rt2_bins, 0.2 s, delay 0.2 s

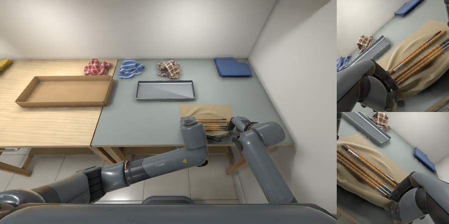R 431 -293 30, 0 0 -100, 100 0 0, 0, tips 18 46 121, 24 58 125, 6 54 123, -14 43 57. L 432 -97 29, 0 0 -100, -100 0 0, 0, tips 18 -45 120, 25 -58 125, 6 -54 122, -14 -43 56. Base. Head 0 54. Camera 123 0 629, 58 0 -81, 0 -100 0

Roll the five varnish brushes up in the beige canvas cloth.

0 133 128 131 128 136 128 255 128 128 128 128 128 128 128 128 128 128 128 128 133 128 131 128 137 128 255 128 128 128 128 128 128 128 128 128 128 128 128 128 128 128 128 128
